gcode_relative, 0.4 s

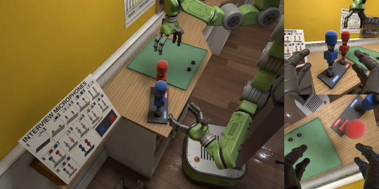R 475 -67 302, 1 1 -100, 67 74 1, 110, tips 18 -63 146, 18 62 146, -18 63 146, -18 -63 147. L 365 276 205, 70 -71 0, -71 -70 0, 100, tips 19 58 147, 18 -58 146, -18 -58 147, -18 58 147. Base. Camera 435 830 946, 12 -64 -76, -98 -20 0

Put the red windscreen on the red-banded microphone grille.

T1 G91 G1 X-7.8 Y-69.8 Z-7.3 A0.0 B0.0 C0.0 S110.0
T2 G91 G1 X-0.1 Y-0.4 Z0.1 A0.0 B0.0 C0.0 S100.1
